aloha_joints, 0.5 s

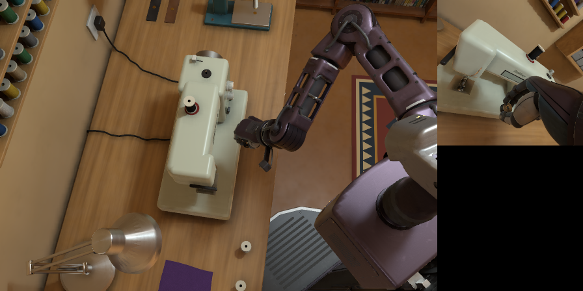R joints 86 19 -120 127 28 -76 106, 385 32 231, 1 0 -100, 94 34 1, 14, tips 13 24 104, 20 50 105, 6 51 105, -8 34 49, -18 33 44. Torso joints 780. Camera 98 265 1253, 30 -16 -94, -59 -81 -5
[1.496, 0.336, -2.087, 2.223, 0.489, -1.323, 1.853, 0.17, 0.013, 0.024, 0.104, 0.020, 0.050, 0.105, 0.006, 0.051, 0.105, -0.008, 0.034, 0.049, -0.018, 0.033, 0.044, 0.780]

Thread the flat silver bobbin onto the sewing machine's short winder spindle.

[1.754, 0.415, -1.999, 2.038, 0.854, -1.075, 1.559, 0.00, 0.014, 0.038, 0.101, 0.019, 0.044, 0.103, 0.005, 0.045, 0.103, -0.008, 0.035, 0.048, -0.018, 0.034, 0.043, 0.780]
